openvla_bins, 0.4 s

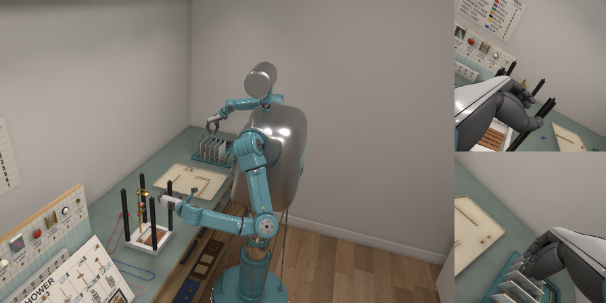R -94 -125 2160, -6 89 45, -94 -20 27, 14, tips 15 33 124, 21 62 125, 4 61 125. L -245 185 1460, -5 -21 98, 100 3 6, 31, tips 15 -23 125, 21 -70 125, 4 -70 125. Base. Camera 1125, 6 -89 -46

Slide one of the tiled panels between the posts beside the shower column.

128 128 128 128 128 128 38 128 128 128 128 128 128 128 128 128 128 128 128 128 128 128 83 128 128 128 128 128 128 128 128 128 131 117 128
